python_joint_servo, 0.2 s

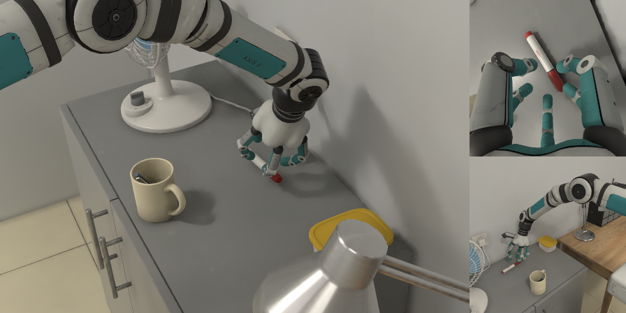R joints -10 73 57 33 53 73, 726 231 59, -4 44 -90, 9 -89 -44, 55, tips 0 -38 146, 33 -11 146, 20 27 146, -20 28 146, -33 -11 146. Torso joints 780. Camera 236 -695 846, 33 73 -60, 89 -44 -5
arm.servo_j([-0.176, 1.268, 0.995, 0.580, 0.922, 1.278])
arm.gripper.move(0.055)
arm.move_thumb(0.000, -0.038, 0.146)
arm.move_index(0.033, -0.011, 0.146)
arm.move_middle(0.020, 0.027, 0.146)
arm.move_ring(-0.020, 0.028, 0.146)
arm.move_little(-0.033, -0.011, 0.146)
torso.move(0.780)

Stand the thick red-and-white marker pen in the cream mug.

arm.servo_j([-0.178, 1.310, 0.956, 0.581, 0.920, 1.279])
arm.gripper.move(0.054)
arm.move_thumb(0.000, -0.037, 0.146)
arm.move_index(0.035, -0.012, 0.146)
arm.move_middle(0.021, 0.029, 0.146)
arm.move_ring(-0.022, 0.030, 0.147)
arm.move_little(-0.036, -0.012, 0.146)
